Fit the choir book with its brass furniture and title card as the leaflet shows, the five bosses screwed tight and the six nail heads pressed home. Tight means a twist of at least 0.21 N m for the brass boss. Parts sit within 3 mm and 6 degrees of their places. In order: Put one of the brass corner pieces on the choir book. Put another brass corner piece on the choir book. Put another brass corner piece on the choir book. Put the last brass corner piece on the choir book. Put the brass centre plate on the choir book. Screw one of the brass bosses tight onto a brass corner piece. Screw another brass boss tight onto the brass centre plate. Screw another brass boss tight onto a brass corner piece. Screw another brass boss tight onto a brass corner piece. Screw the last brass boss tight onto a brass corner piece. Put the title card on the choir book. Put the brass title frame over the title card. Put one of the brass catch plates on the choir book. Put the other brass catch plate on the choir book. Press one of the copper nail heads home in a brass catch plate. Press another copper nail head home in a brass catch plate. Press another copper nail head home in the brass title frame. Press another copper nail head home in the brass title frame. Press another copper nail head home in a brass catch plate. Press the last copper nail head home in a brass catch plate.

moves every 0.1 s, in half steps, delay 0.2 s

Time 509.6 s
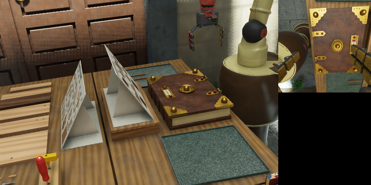C528 R573635608500600501402500478132e652528666

done
